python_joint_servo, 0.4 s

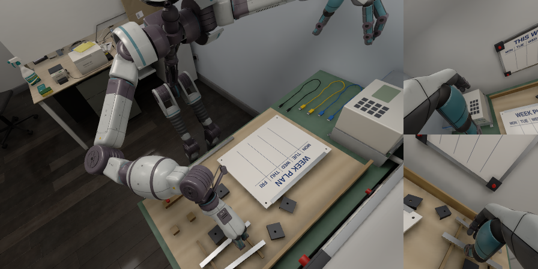R joints 72 48 -44 96 44 -72 35, 823 -315 90, 0 1 -100, 100 0 0, 24, tips 21 36 153, 30 80 154, 6 80 154. L joints 125 49 -66 104 70 -105 62, 720 244 520, 0 0 -100, -97 -26 0, 119, tips 22 14 152, 30 -130 154, 6 -130 154. Torso joints 472. Base. Camera 1022 -424 891, -59 27 -76, 59 79 -18
right.servo_j([1.252, 0.844, -0.775, 1.678, 0.763, -1.256, 0.610])
right.gripper.move(0.024)
right.move_thumb(0.021, 0.036, 0.153)
right.move_index(0.030, 0.080, 0.154)
right.move_middle(0.006, 0.080, 0.154)
left.servo_j([2.186, 0.859, -1.148, 1.823, 1.220, -1.838, 1.078])
left.gripper.move(0.119)
left.move_thumb(0.022, 0.014, 0.152)
left.move_index(0.030, -0.130, 0.154)
left.move_middle(0.006, -0.130, 0.154)
torso.move(0.472)
base.move(0.000, 0.000, 0.000)

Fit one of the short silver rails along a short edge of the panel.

right.servo_j([1.206, 0.842, -0.776, 1.675, 0.719, -1.193, 0.623])
